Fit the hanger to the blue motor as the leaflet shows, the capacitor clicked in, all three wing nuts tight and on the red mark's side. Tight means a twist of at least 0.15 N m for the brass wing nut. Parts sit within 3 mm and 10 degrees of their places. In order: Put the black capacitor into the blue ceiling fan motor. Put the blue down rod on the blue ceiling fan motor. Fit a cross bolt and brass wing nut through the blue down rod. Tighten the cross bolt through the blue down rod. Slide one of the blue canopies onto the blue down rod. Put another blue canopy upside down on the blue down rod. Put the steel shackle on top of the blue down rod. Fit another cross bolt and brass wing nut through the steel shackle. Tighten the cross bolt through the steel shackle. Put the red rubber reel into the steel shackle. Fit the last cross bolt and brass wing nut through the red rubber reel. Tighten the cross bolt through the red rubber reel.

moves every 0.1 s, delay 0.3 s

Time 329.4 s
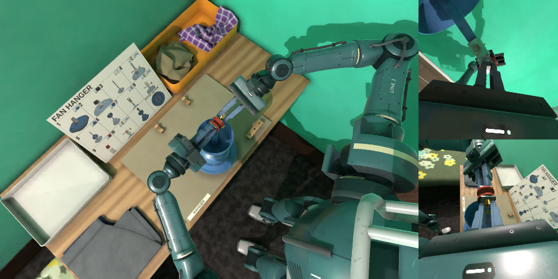C573 R506674321428550452432466565011e620639352 L501673313567500574452424543009e493682204

L501500500539501542500
L501500500539501542500e505503503
L501500499538501541500
L501500499539501542500
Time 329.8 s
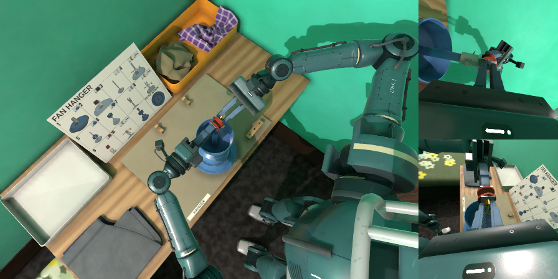C573 R506674321428550452432466565011e620639352 L501673313567500574509401492009e496684206

L501499500538501542500
L501499500539501542500
L501499500539501541500e504502503
L501500500539501541500
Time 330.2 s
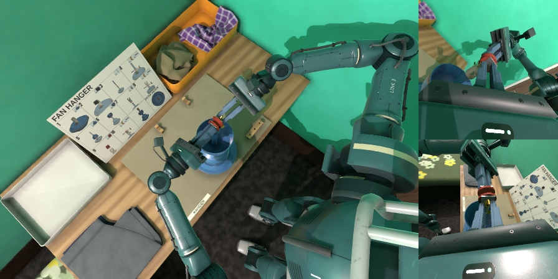C573 R506674321428550451432466565011e619639352 L501673313567500574560441446009e498685207

L501499500538501542500
L501499500538501542500
R499500500 L501499500539501541500
L501500499539501542500
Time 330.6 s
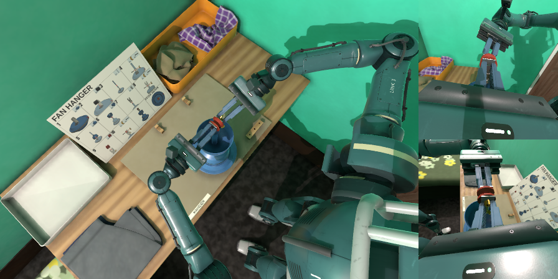C573 R506674321428550452432466565011e620639352 L501673313567500574573519434009e500686209

L501500499539501541500e502501501
L501500500534501537500
L501500500520501522500
hold
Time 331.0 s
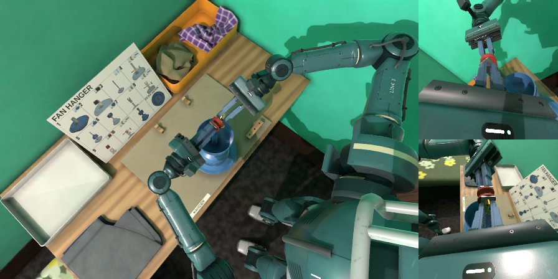C573 R506674320428550451432466565011e619639352 L501673313567500574539584464009e502687210

hold
hold
L501499500500500500515
L501499500500500500509
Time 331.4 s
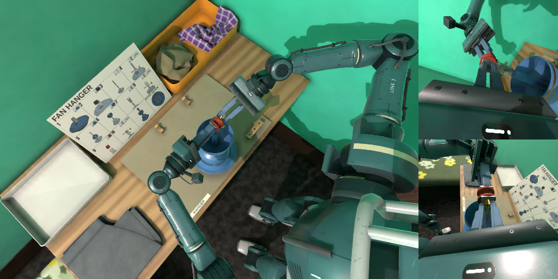C573 R506674321428550451432466565011e619639352 L501673313567500574514598487009e502687210

L501500500
hold
L500501500497501496500
L500500500483500482500
L500499500470500467500
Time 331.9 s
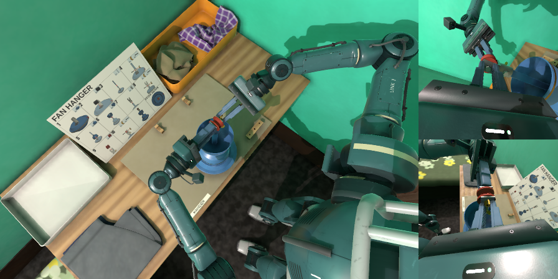C573 R506674321428550452432466565011e619639352 L501672313567500574514598487018e503688210

L500500500464500460500
L500501500462500459500
L500501500461500459500e493497495
L500500500462499459500
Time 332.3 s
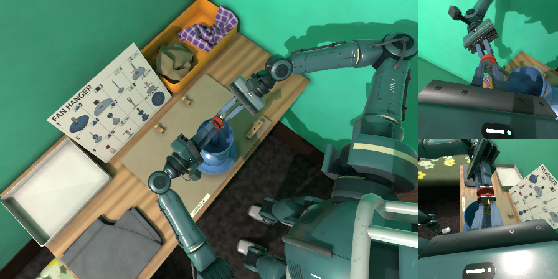C573 R506674321428550452432466565011e619639352 L501672313568500574537586466018e502687210

L500500500462499459500
L500500500462500459500
L500500500462500459500
L500500500462500459500e494496496
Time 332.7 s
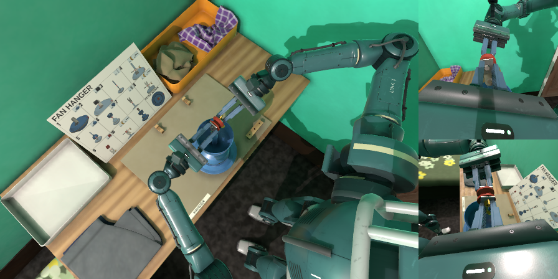C573 R506674321428550452432466565011e619639352 L501673313568500574571524434018e500687209

L500500500462500459500
L499500500462500459500
L499500500462499459500
L500500500462499459500e493496495
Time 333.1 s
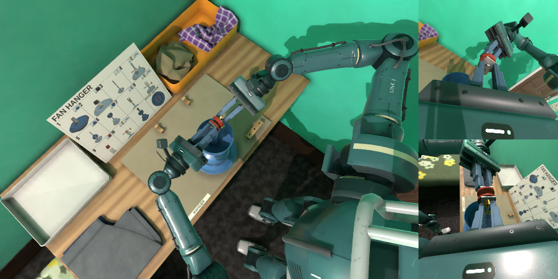C573 R506674321428550452432466565011e619639352 L501673313568500574562447443018e498686208

L501500500462500458500
L500500500463500459500
L499500500463499459500
L500500500462499459500e492494495
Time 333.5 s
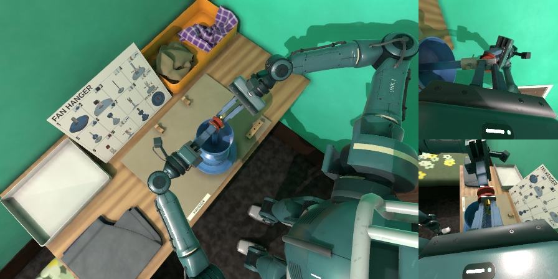C573 R506674321428550452432466565011e619639352 L501673313568500574515402487018e496684206

L500499500462500459500
L500500500462500459500
L500500500463500459500
L500500500462500459500
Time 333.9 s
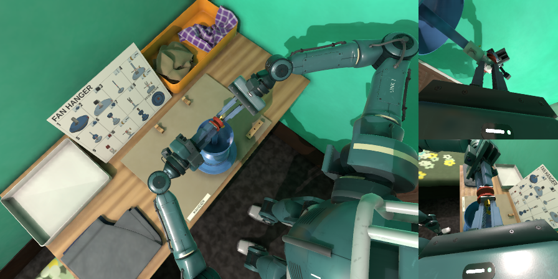C573 R506674321428550452432466565011e619639352 L501673313567500574464412532018e494682204

L499500500462499459500e491491495
L499500500462499459500
L500500499462499459500
L500500500466500462500
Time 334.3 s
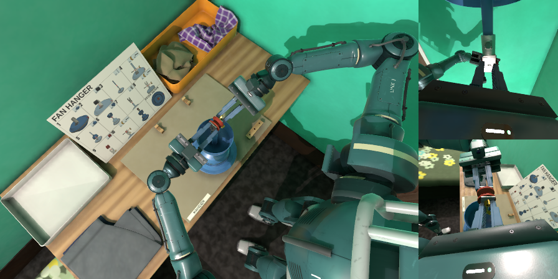C573 R506674321428550452432466565011e619639352 L501672313568500573429474566018e491680203

L500500500479500477500
hold
hold
L500500500500500500482
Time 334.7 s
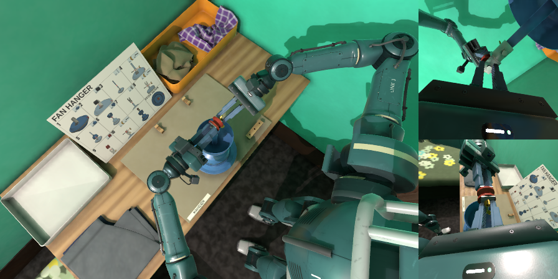C573 R506674321428550452432466565011e619638352 L501673313568500574440558555018e488676201

hold
hold
hold
L501500500504500504500
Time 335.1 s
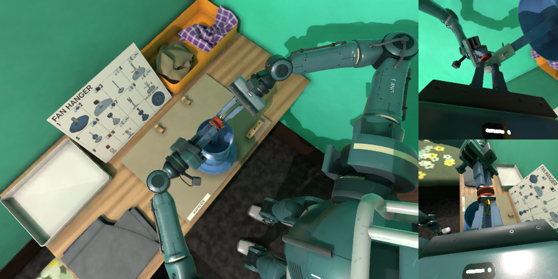C573 R506674321428550452432466565011e619638352 L501672313568500574445566551015e487676201

L501500500517500518500e501502501
L501500500530501533500
L501499500536501540500
L501500500538501541500
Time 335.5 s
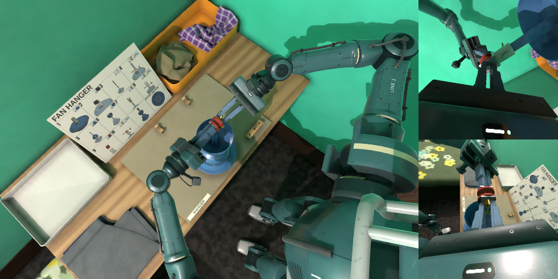C573 R506674321428550452432466565011e619638352 L501673313567500574443564552009e488676201

L501500500539501541500
L501500500538501540500
L501500500538501541500e505505503
L501500500538501541500
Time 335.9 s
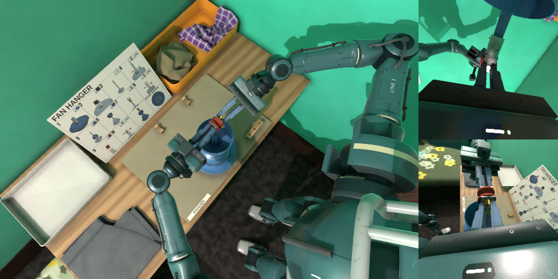C573 R506674320428550451432466565011e619639352 L501673313568500574426499568009e490679203

L501499499538501541500
L501499499538501541500
L501500500538501541500
L501500500538501540500
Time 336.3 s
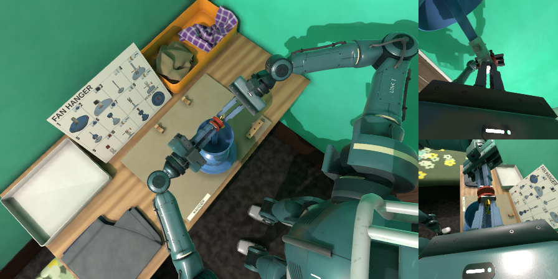C573 R506674321428550452432466565011e619639352 L501673313567500574449427546009e493682204

L501500500537501540500e505503503
L501500500538501541500
L501500500538501541500
L501500500538501541500
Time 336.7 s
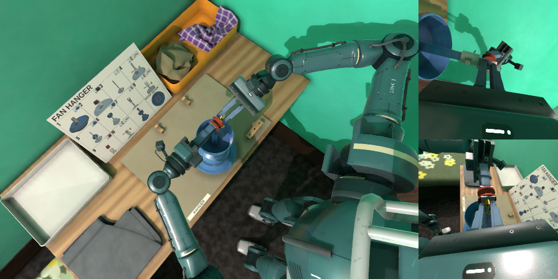C573 R506674320428550452432466565011e619639352 L501673313567500574504400496009e496684206

L501499499538501541500
L501499499538501541500e503502502
L501500500538501541500
L501500500538501541500
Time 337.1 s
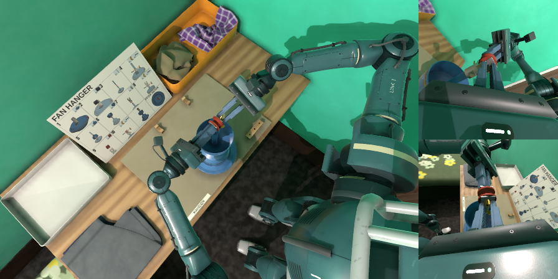C573 R506674321428550452432466565011e619639352 L501673313568500574556435449009e498685208

L501500500539501541500
L501500500538501541500
L501500499538501541500e502501501
L501500499538501541500
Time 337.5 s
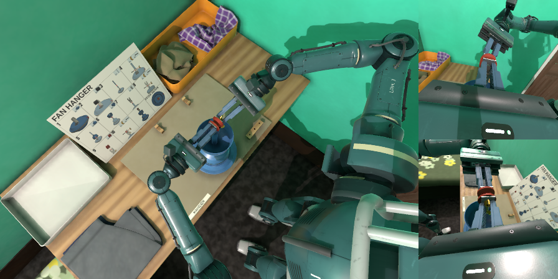C573 R506674320428550452432466565011e619639352 L501673313568500574574499432009e500687209

L501500500538501541500
L501499500535501537500
L501500500522501523500
hold
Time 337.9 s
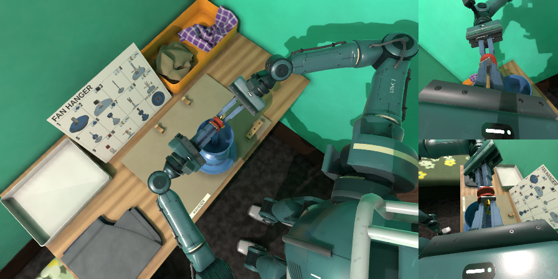C573 R506674320428550451432466565011e619639352 L501673313567500574545579458009e502687210

hold
L501499499500500499515
L501499500500500499509
L500500500
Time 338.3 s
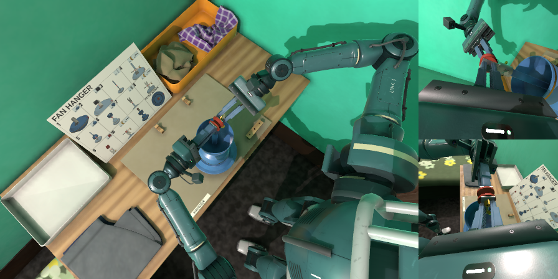C573 R506674321428550452432466565011e619639352 L501673313568500574513598488009e503688211

hold
hold
L500500500490500490500
L500500500475500474500
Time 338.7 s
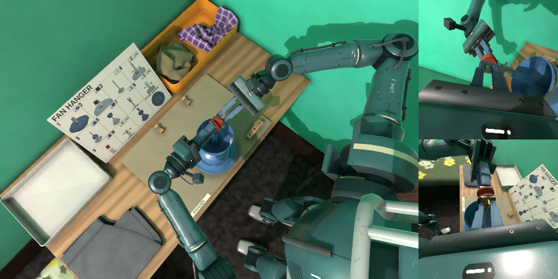C573 R506674321428550452432466565011e619639352 L501672313567499574514598488018e503688211

L500500500466500463500e495497496
L500500500463500460500
L500501500462500459500
L500500500462499459500
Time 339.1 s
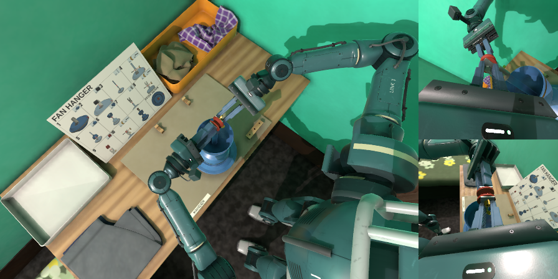C573 R506674321428550452432466565011e619639352 L501672313568500574536587467018e503688211

L500500500462499459500
L500500500462500459500
L500500500462500459500e493496496
L500500500462500459500
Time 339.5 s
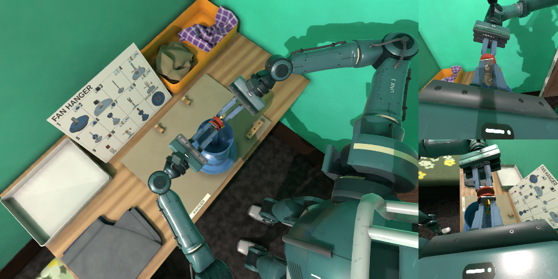C573 R506674321428550452432466565011e619638352 L501673313568500574569535437018e501687209

L500500500462500459500
L500500500462500459500
L500500500462499459500
L499500500462499459500e493496495
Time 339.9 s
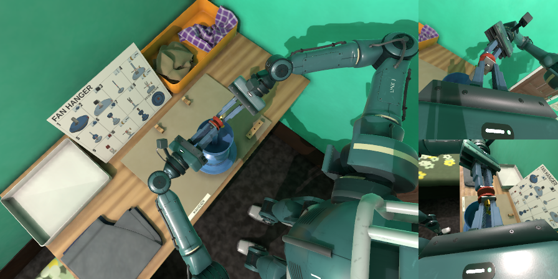C573 R506674321428550452432466565011e619639352 L501672313568500574566456439018e499686208

L500500500462500459500
L500500500462500459500
L500500500463499459500
L500500500463499459500e492495495
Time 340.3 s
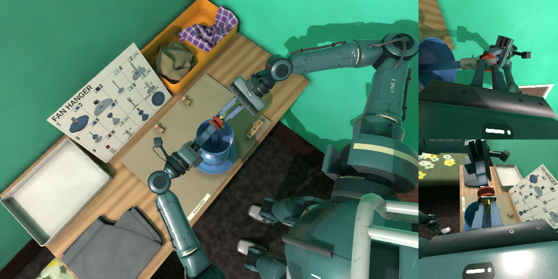C573 R506674321428550452432466565011e619639352 L501672313568500574516402486018e497685206

L500500500463500459500
L499500500462500459500
L499500500462499459500
L500500500462499459500
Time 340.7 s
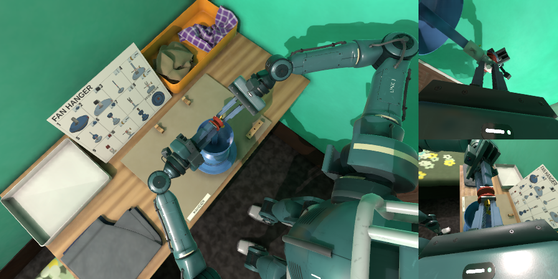C573 R506674321428550452432466565011e619639352 L501672313568500574459417538018e494683205

L501500500462500459500e492492496
L500500500463500459500
L499500500463499459500
L499500500462499459500
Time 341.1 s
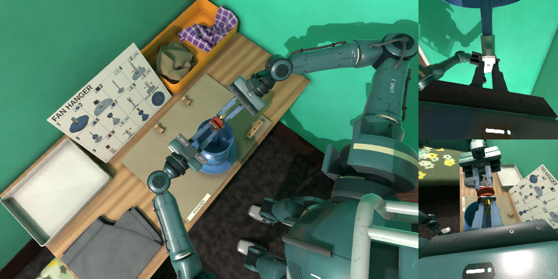C573 R506674321428550452432466565011e619639352 L501672313568500574427483567018e491680203

L500500500471500469500e493491497
L500500500486500485500
hold
L500500500500500500482
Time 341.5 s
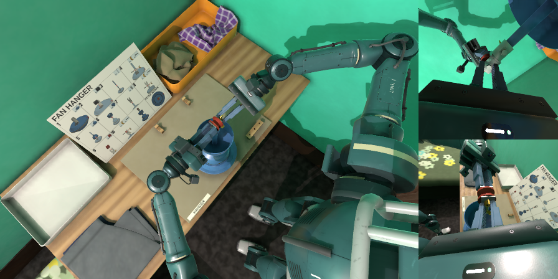C573 R506674321428550452432466565011e619639352 L501673313568500574440558555018e488677202

hold
hold
hold
hold
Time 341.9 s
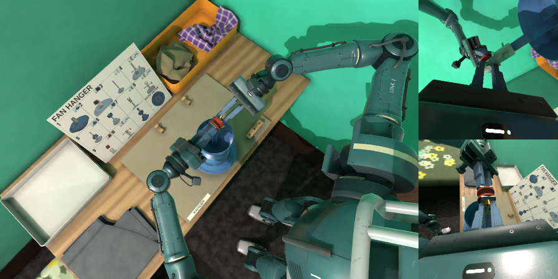C573 R506674321428550452432466565011e619639352 L501673313568500574444566551013e487676201

L501499500510500510500
L501500500525501526500
L501500500534501537500
L501500500537501540500
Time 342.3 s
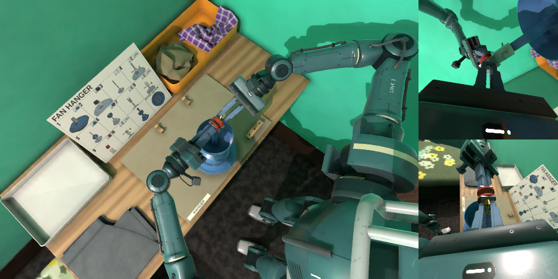C573 R506674321428550452432466565011e619639352 L501673313568500574444566551009e487676201

L501500499538501541500e506507503
L501500500538501541500
L501499500538501541500
L501499500538501540500
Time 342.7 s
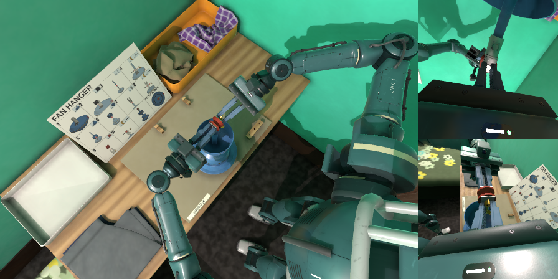C573 R506674321428550452432466565011e619639352 L501673313568500574427508567009e490679203

L501500500538501540500e506504503
L501500500538501541500
L501500499538501541500
L501500499537501541500
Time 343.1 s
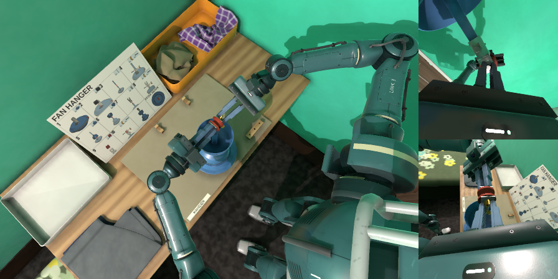C573 R506674321428550452432466565011e619639352 L501673313568500574449427546009e493682204

L501500500538501541500
L501499500538501541500
L501500500538501540500
L501500500538501541500e504502502
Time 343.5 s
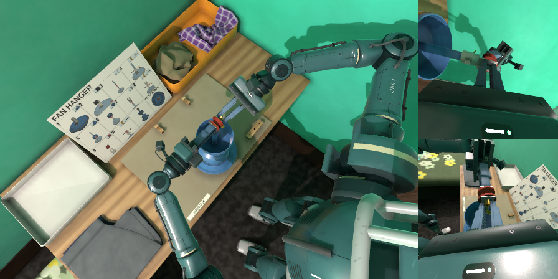C573 R506674320428550451432466565011e619639352 L501673313568500574497400503009e496684206

L501500500538501541500
L501499500538501541500
L501500500538501540500
L501500500538501540500
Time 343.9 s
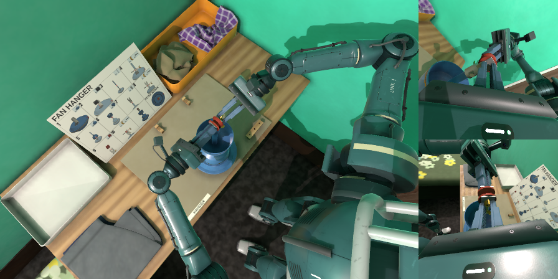C573 R506674321428550452432466565011e619639352 L501673313568500574556435449009e498685208

L501500500537500540500e503502501
R499500500 L501499499537500541500
L501499499538501541500
L501500500538501541500
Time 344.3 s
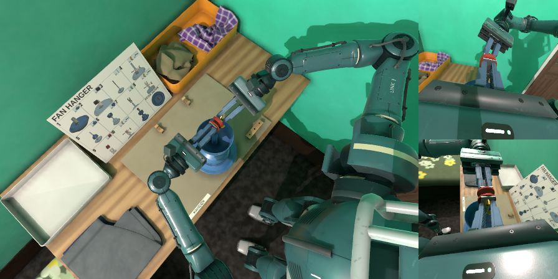C573 R506674321428550452432466565011e619639352 L501673313568500574573509433009e501687209

L501500500538501541500
L501500500538501541500
L501499500529501531500
L501499500514501514500
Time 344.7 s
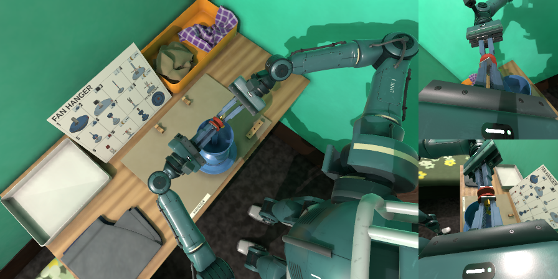C573 R506674320428550452432466565011e619639352 L501673313567500574546578458009e502687210

hold
hold
L501500500500500500515
L501500500500500500509
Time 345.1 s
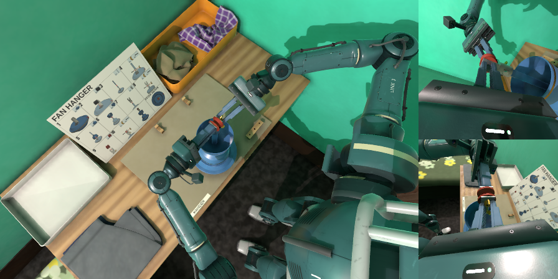C573 R506674320428550452432466565011e619639352 L501673313567500574514598487009e503688211

L501500500
hold
L500500500496501496500
L500500500483500482500e495498498
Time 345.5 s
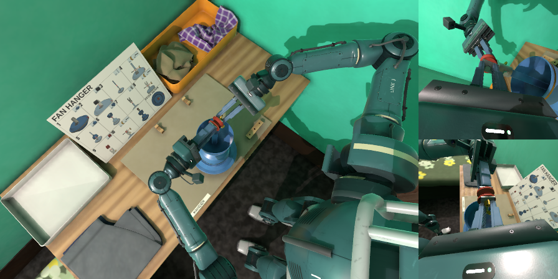C573 R506674321428550452432466565011e619639352 L501673313567500574514598487018e504688211

L500500500470500467500
L500500500464499460500
L500500500463500459500
L500500500462500459500
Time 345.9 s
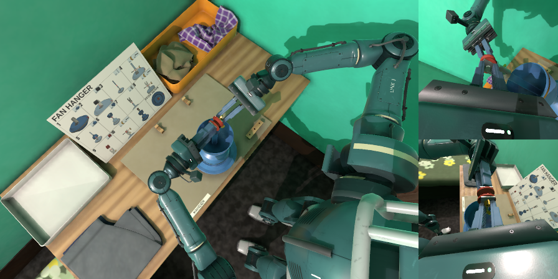C573 R506674321428550452432466565011e619639352 L501673313568500574530591472018e503687211

L500500500462500460500e493497496
L500500500462500459500
L500500500462500459500
L500500500462500459500
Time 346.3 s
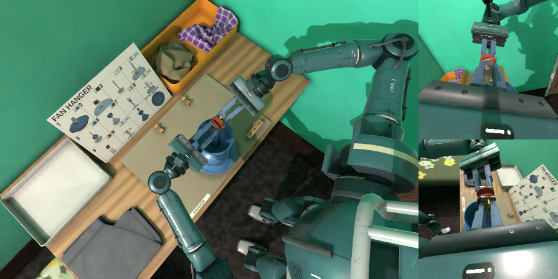C573 R506674321428550452432466565011e619639352 L501673313568499574566543439018e502687210

L500500500462500459500
L500500500462499459500e493496495
L500500500462499459500
L500500500462500459500
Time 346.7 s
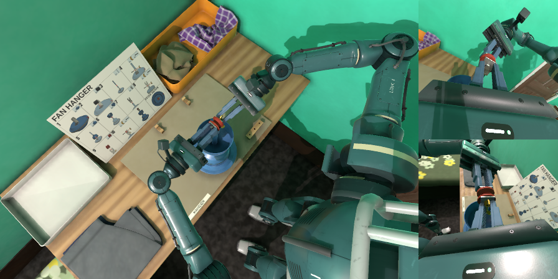C573 R506674321428550452432466565011e619639352 L501672313568500573566456439018e499686208

L500500500462500459500
L500500500462500459500
L500500500462499458500e493496495
L500500500462499458500
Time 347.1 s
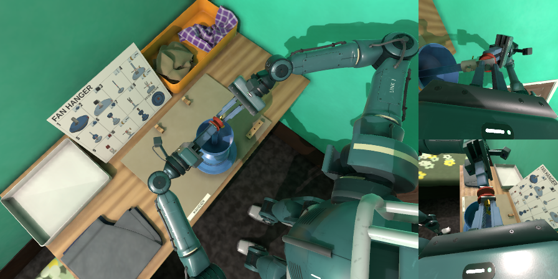C573 R506674320428550452432466565011e619639352 L501672313568500574522405479018e497685207

L500500500462500459500
L500500500462500459500
L500500500462500459500e492493496
L500500500463499459500
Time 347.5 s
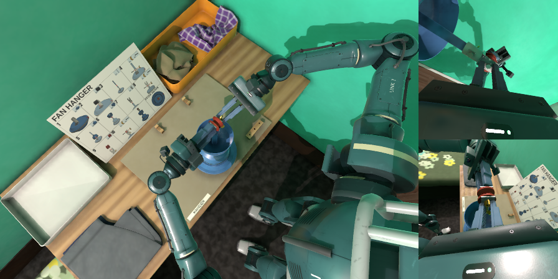C573 R506674321428550452432466565011e619639352 L501672313567500574465412532018e495683205

L499500500462499459500
L500500500463500459500
L499500500463500459500e492491496
L500501500462500459500
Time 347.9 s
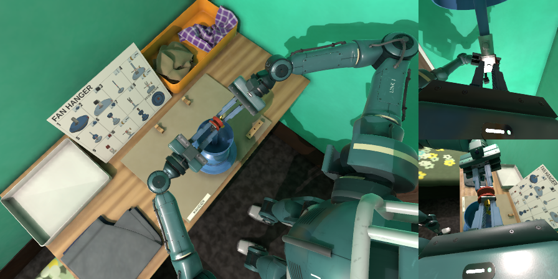C573 R506674321428550452432466565011e619639352 L501673313568500574429474565018e492681203

L499500500465500463500
L500500500478500477500
hold
hold
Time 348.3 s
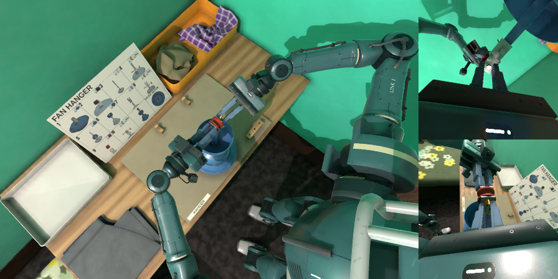C573 R505674320428550452432466565011e619639352 L501673313568500573437551559018e489677202

L500500500500499500482
hold
hold
hold
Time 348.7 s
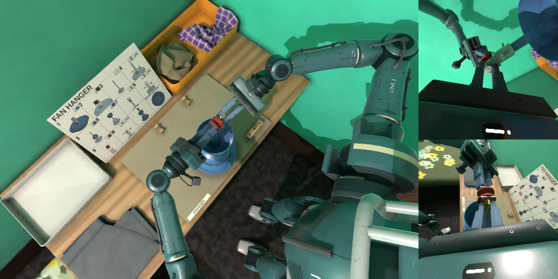C573 R506674321428550452432466565011e619639352 L501672313568500573445566551018e488676202

L501500500504501504500
L501500500517501518500
L501500500530501533500
L501500500537501540500e507507503
